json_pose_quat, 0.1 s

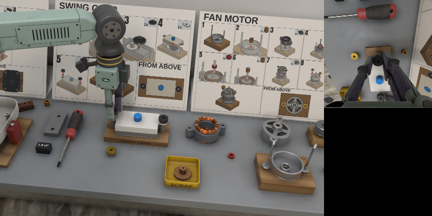R 684 -331 87, 0 0 -100, 97 -24 0, 24. Camera -65 -363 686, 78 -11 -62, -10 -99 5
{"arm": {"position": [0.684, -0.331, 0.087], "rotation": [0.002, -0.789, -0.615, 0.000], "gripper": 0.024}}

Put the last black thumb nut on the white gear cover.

{"arm": {"position": [0.684, -0.331, 0.082], "rotation": [0.000, -0.787, -0.616, -0.001], "gripper": 0.019}}
